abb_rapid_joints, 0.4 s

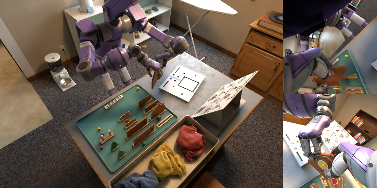R joints 112 34 -71 111 -114 71 -145, 523 8 1042, 7 7 -100, 75 66 10, 32, tips 15 23 124, 21 70 126, 4 70 125, -13 70 122. L joints 86 30 -34 91 108 -101 -110, 494 60 1028, 30 -57 -76, 89 46 1, 2, tips 15 -38 124, 24 -55 125, 5 -55 126, -10 -42 56. Torso joints 405. Base. Camera 1129 -558 1816, -52 39 -76, 61 79 -1
T_ROB_R: MoveAbsJ [111.7,34.1,-71.1,110.5,-113.5,70.5,-145.0], vmax, fine, tool0;
T_ROB_R: g_MoveTo 31.9;
T_ROB_R: Set_thumb [15.0,23.1,124.3];
T_ROB_R: Set_index [21.3,70.3,125.8];
T_ROB_R: Set_middle [3.8,69.9,125.5];
T_ROB_R: Set_ring [-12.8,70.2,121.6];
T_ROB_L: MoveAbsJ [86.0,30.2,-33.8,90.9,107.9,-100.6,-110.0], vmax, fine, tool0;
T_ROB_L: g_MoveTo 1.8;
T_ROB_L: Set_thumb [15.0,-38.2,124.1];
T_ROB_L: Set_index [23.6,-55.1,125.2];
T_ROB_L: Set_middle [5.2,-55.0,125.7];
T_ROB_L: Set_ring [-10.1,-42.4,56.2];
Set_torso [405.3];
Set_base [0.0,0.0,0.0];

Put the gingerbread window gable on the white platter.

T_ROB_R: MoveAbsJ [115.7,38.4,-67.5,107.3,-106.0,73.6,-150.8], vmax, fine, tool0;
T_ROB_R: g_MoveTo 35.3;
T_ROB_R: Set_thumb [15.0,21.1,124.3];
T_ROB_R: Set_index [21.3,72.0,125.8];
T_ROB_R: Set_middle [3.8,71.9,125.5];
T_ROB_R: Set_ring [-12.8,73.1,121.6];
T_ROB_L: g_MoveTo 0.0;
T_ROB_L: Set_thumb [19.3,-68.8,108.5];
T_ROB_L: Set_index [20.7,-40.6,118.5];
T_ROB_L: Set_middle [5.0,-38.2,116.6];
T_ROB_L: Set_ring [-10.0,-42.4,56.1];
Set_base [-0.1,-0.2,0.0];
